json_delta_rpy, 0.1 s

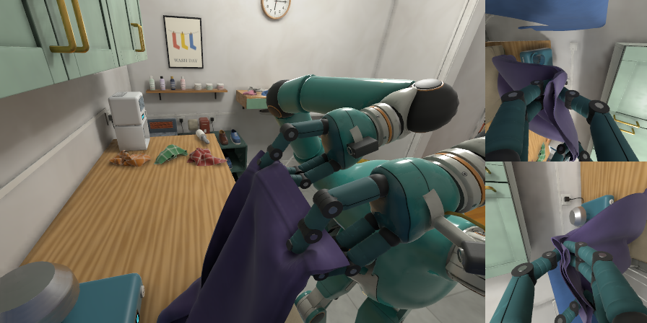R 480 39 1285, 88 -29 -37, -35 12 -93, 0, tips 0 -11 146, 12 3 147, -12 3 146. L 521 152 1265, 88 -29 -38, 36 -12 93, 0, tips 0 -6 141, 12 -22 146, -12 -21 145. Base. Camera 649 270 1433, -42 -79 -44, -89 45 3

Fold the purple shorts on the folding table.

{}
